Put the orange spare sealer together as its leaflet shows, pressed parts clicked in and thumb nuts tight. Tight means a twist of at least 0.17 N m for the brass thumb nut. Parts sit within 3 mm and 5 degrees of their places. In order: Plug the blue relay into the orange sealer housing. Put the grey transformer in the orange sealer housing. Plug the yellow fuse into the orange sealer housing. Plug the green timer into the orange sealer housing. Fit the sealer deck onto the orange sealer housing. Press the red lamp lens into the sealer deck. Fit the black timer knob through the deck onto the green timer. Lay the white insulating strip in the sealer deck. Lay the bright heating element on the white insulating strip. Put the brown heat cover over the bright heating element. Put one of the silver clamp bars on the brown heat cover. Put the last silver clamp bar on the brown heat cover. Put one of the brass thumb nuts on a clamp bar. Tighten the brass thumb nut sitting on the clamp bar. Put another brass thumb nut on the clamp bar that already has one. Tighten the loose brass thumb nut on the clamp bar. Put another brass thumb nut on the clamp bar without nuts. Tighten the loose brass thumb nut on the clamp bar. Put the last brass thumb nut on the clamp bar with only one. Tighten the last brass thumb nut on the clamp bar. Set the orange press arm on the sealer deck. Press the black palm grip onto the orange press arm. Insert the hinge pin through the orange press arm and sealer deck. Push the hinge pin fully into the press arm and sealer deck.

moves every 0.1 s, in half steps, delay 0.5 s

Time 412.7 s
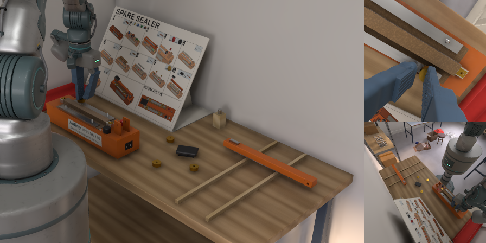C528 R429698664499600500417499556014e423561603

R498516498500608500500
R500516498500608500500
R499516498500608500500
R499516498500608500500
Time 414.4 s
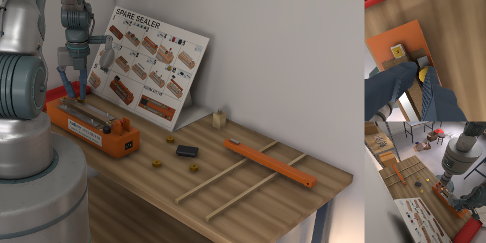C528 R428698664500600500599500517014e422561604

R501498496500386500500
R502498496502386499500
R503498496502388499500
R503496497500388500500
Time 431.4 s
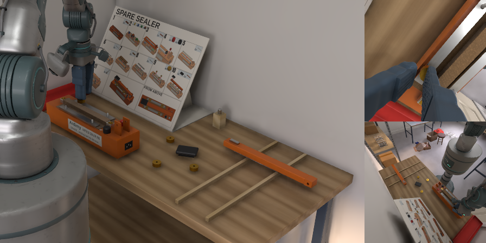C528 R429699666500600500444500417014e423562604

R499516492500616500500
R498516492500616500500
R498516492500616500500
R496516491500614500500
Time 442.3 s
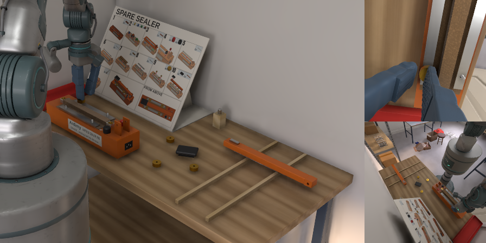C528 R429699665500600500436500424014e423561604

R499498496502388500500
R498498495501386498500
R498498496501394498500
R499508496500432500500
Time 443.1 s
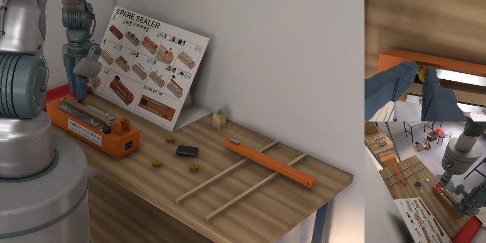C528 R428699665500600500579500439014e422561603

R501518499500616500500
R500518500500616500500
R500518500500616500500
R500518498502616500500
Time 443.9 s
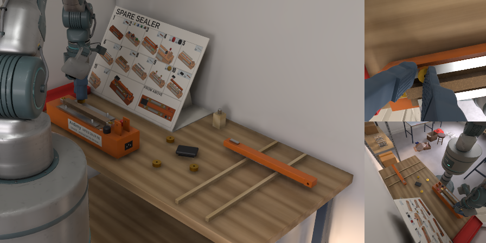C528 R429699665500600500522500402014e423562604

R501518493500616500500
R500518493500616500500
R497518490500616500500
R497518491500616500500
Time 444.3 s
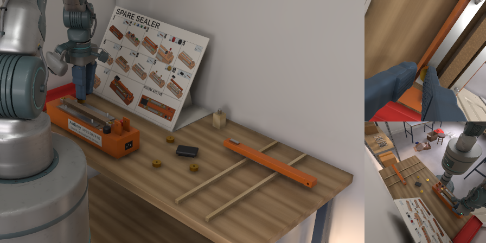C528 R429699665500600500437500422014e423562604

R494518490500616500500
R492518492500616500500
R494518492501618502500
R493518493501618502500
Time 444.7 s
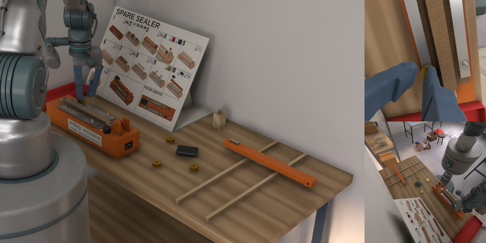C528 R430699665500600500400500492014e423562604

R493518493500616500500
R492518493498614499500
R494520494500616500500
R492518497500616500500
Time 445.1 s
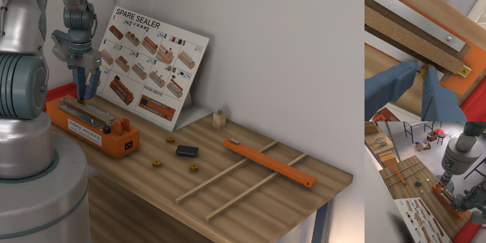C528 R430699664500600500425500567014e423561604

R492518499500616500500
R493518498498616501500
R495518498501616502500
R494518499498616501500
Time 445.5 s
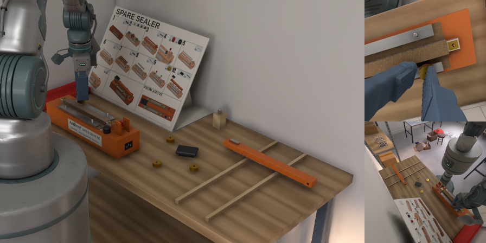C528 R429699664500600500487500599014e423561603

R496518499499608502500
R495518497499570502500
R495518496500530500500
R495518495
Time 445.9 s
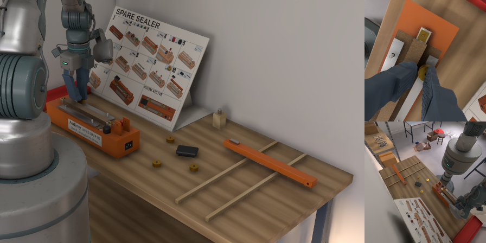C528 R428699664500600500570500571014e423561604

hold
R495516495
R495504495
R495492495500494502500
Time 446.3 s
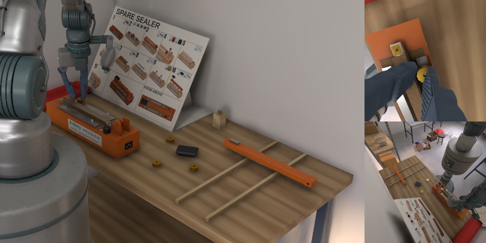C528 R428699665500600500598500519014e422561604

R495488493500460502500
R500490492502420502500
R502494492502400501500
R504496496500394500500
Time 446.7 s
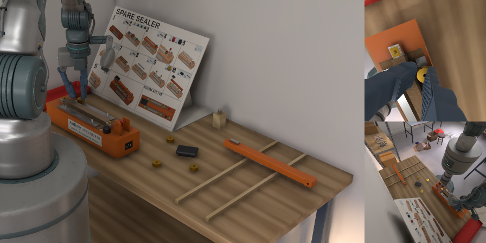C528 R428699665501600500598499518014e422561604

R502498497500394500500
R502498496500394500500
R502498496500394500500
R501496497500394500500
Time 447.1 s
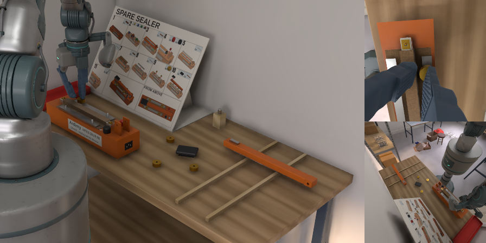C528 R428698664500600500585500552014e422560603

R502498498500396500500
R502498498502396500500
R502498498502394500500
R503496499500400500500
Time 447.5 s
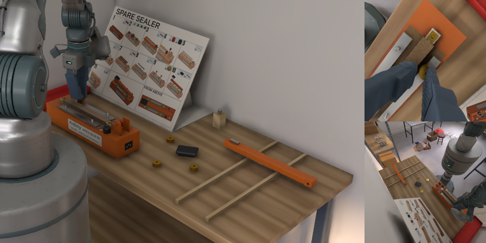C528 R428697664500600500516500599014e423560603

R501496498500436500500
hold
R500498497
hold
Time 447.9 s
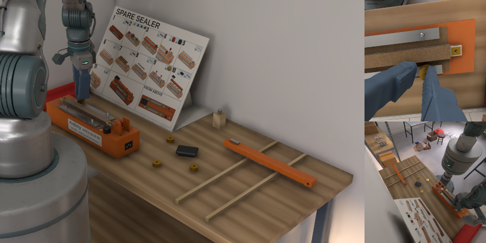C528 R429698664500600500452500588014e423560603

R499498498501500502503
R497498503503500503500
R497498505505500506510
R493498511508500509500
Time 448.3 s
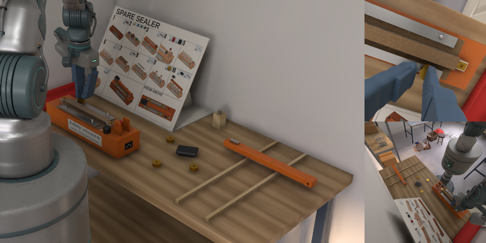C528 R429697664500600500423500564014e423560603

R490498513510500512505
R491500514511500512500
R494504511511500512500
R497508506
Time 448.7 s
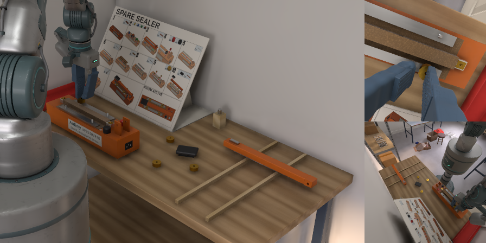C528 R429698665498600502423497564024e424560603

R499512499
R499510496
R499506496
hold
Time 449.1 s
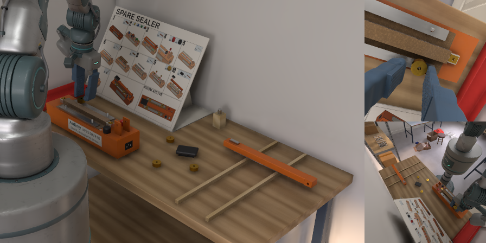C528 R427698668490599509424486563029e426560603

hold
hold
R501498499500500500495
R501500499500500500490
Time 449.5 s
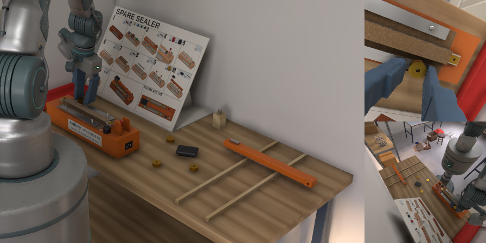C528 R427701668489599510424485563029e426562604

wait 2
R500496497
hold
R500496497500500500494
hold
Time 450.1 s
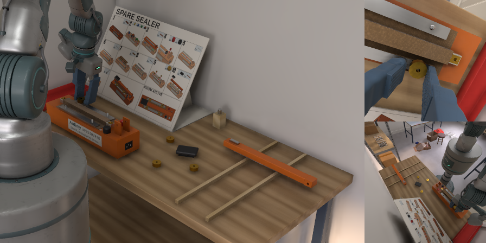C528 R427701668489599509424485563024e426562604

hold
hold
hold
hold
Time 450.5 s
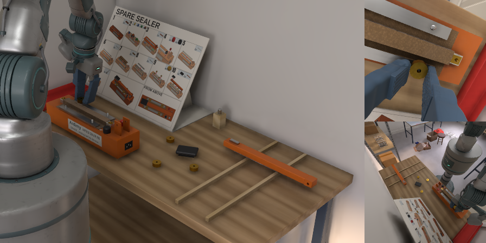C528 R427701668488599510424485563023e427562604

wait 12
R500496497500516500500
R501496499500528500500
R501496499501522501500
hold
hold
R498496499500502500500
hold
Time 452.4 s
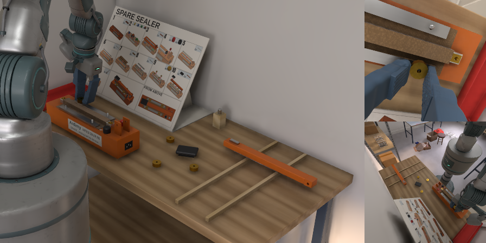C528 R428701668489599510431485571022e426562604

hold
hold
hold
hold
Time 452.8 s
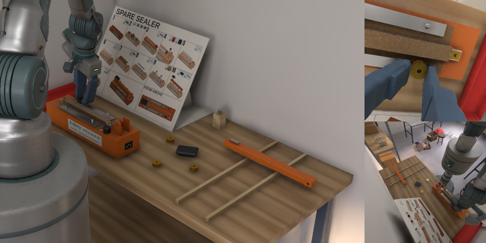C528 R428701668489599511433484573022e427562604

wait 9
R501496498500516500500
R503496500500530500500
R501498498500524500500
R499498497
R498498496500504500500
hold
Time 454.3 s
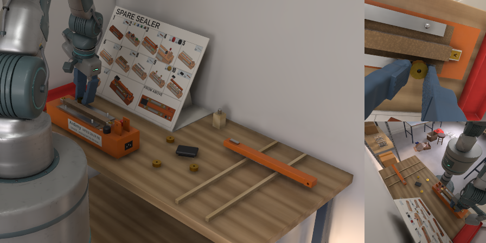C528 R428701668490599511436485575022e426561604

hold
hold
hold
hold
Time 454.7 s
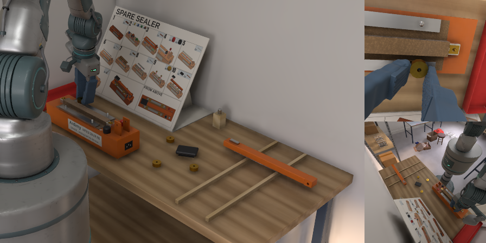C528 R429701668491599513444485581022e426561603

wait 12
R498498496500502500490
hold
hold
hold
hold
hold
R498498496500508500500
R499498497500514500500
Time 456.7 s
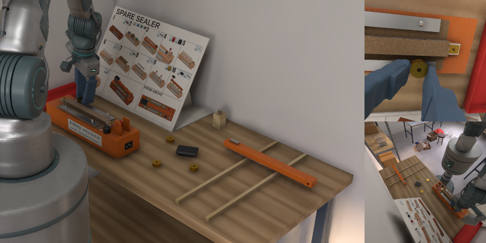C528 R429701668492599513444485581022e426561603

R499498497499518502500
R500498496499520502500
hold
R497498497500508500500
hold
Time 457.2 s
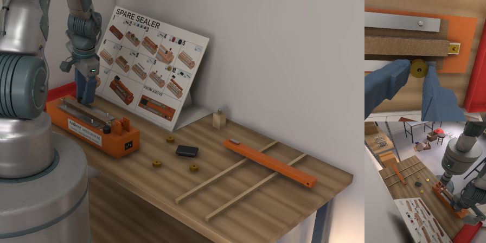C528 R429701669492599513447485583022e426561603

R495498496
hold
hold
hold
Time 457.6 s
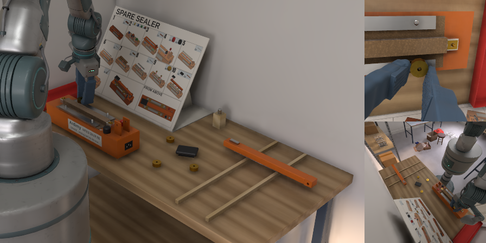C528 R429701669493599514453484587023e426561603

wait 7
R495498496500502500515
R495498496500502500504
hold
hold
hold
hold
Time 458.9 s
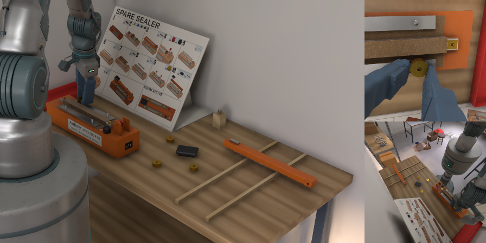C528 R429701669493599514454485587023e426561603

hold
hold
R501486498
R501474498500500500504
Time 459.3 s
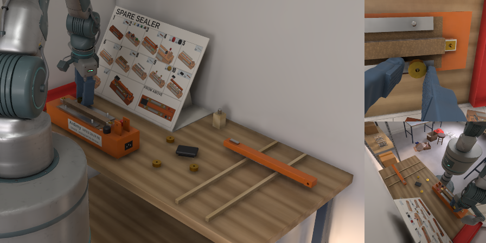C528 R429701668493599514454485588027e426561603

R499468497
R499470497
R498480499
R501490498500500500497
hold
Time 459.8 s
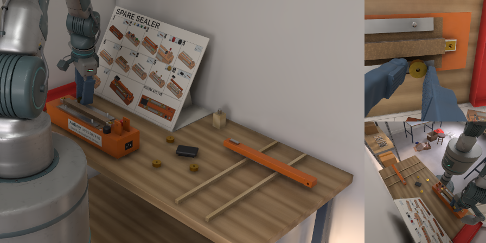C528 R429699669493599514455485588027e426559602

hold
hold
hold
R507494499500492500500
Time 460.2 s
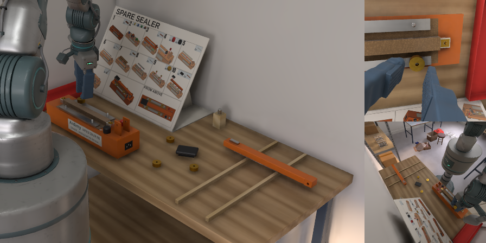C528 R429695669493599514455485588031e425557600

R516492498500484500500
R528488497500476500505
R536486495500470500503
R543486492500468500500
R550488488500470500500
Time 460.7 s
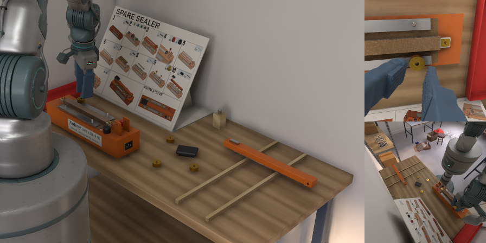C528 R429695669493599513453485587028e426557600

R562496478500478500500
R576504465500486500500
R583510458
R584510456500498500500
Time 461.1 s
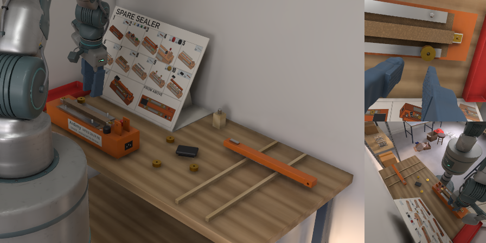C528 R436693668490599512437485576031e430557599

R583510459
R583512459
R583514459
R583514459
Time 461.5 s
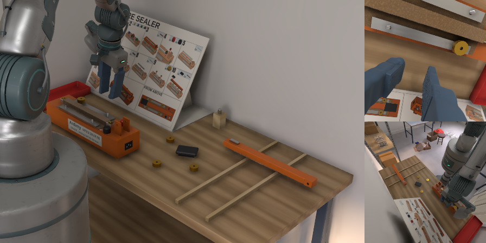C528 R451694662489599511428485568031e439557597

R581512460
R581512460
R576516460
R567524464
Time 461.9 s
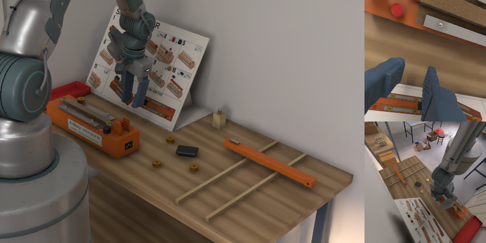C528 R468697654488599511428484568031e450559594

R548534473
R530540481
R519544488
R512542492
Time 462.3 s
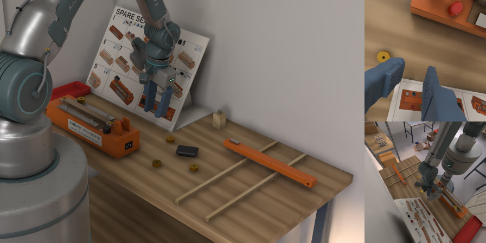C528 R483700648488599511428484568031e457560591

R508534494
R505522494
R503508494
hold
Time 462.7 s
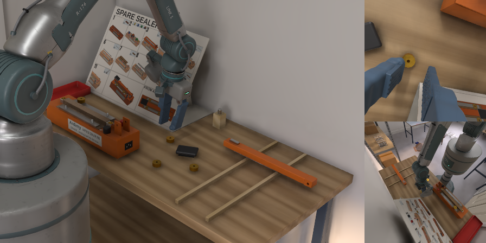C528 R493707643488599510428485568031e465566591

R499498499
hold
hold
hold
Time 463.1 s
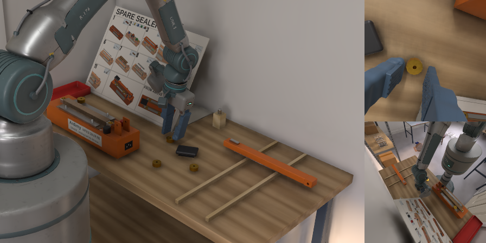C528 R494714642489599510428485568031e469571593

R500500497
R503506497500500500503
R503512497500500500503
R503514497500500500497
R501510496
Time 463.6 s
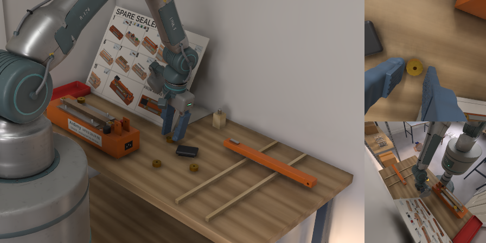C528 R494714642489599510428485568031e469571593

R501506496
R500502497
hold
hold
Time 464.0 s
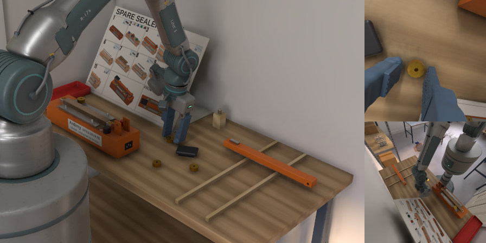C528 R495717642489599510428485568028e470573594

hold
R500496497500500500496
hold
hold
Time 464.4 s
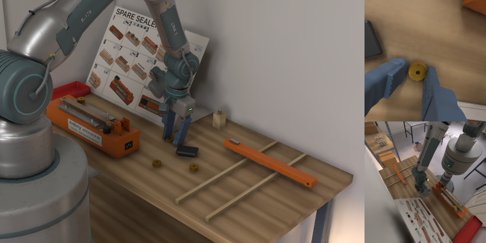C528 R495718642489599510428485568028e470574594

hold
R499498499501500499495
hold
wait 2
R500498497501500501492
